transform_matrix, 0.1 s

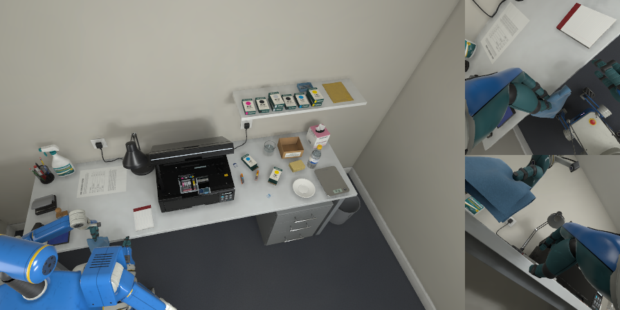R 375 -212 770, 88 -8 -47, 47 -4 88, 26, tips 15 19 124, 15 75 125, 6 44 74. L 391 -63 865, -49 0 -87, -87 0 49, 0, tips 14 -38 125, 22 -52 126, 4 -51 126. Base. Camera -339 -565 2387, 59 -17 -79, -21 -98 5
right matrix: 0.092 0.469 0.878 0.375 0.996 -0.045 -0.081 -0.212 0.001 0.882 -0.472 0.770; gripper: 0.026; thumb: 0.015 0.019 0.124; index: 0.015 0.075 0.125; middle: 0.006 0.044 0.074
left matrix: -0.003 -0.870 -0.493 0.391 -1.000 0.002 0.003 -0.063 -0.002 0.493 -0.870 0.865; gripper: 0.000; thumb: 0.014 -0.038 0.125; index: 0.022 -0.052 0.126; middle: 0.004 -0.051 0.126
base: 0.000 0.000 0.000

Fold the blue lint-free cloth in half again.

right matrix: 0.092 0.470 0.878 0.375 0.996 -0.045 -0.081 -0.212 0.002 0.882 -0.472 0.770; thumb: 0.016 0.018 0.124; middle: 0.006 0.044 0.075
left matrix: 0.016 -0.866 -0.499 0.388 -1.000 -0.013 -0.010 -0.064 0.002 0.499 -0.866 0.865; thumb: 0.017 -0.056 0.119; index: 0.020 -0.040 0.121; middle: 0.005 -0.046 0.124
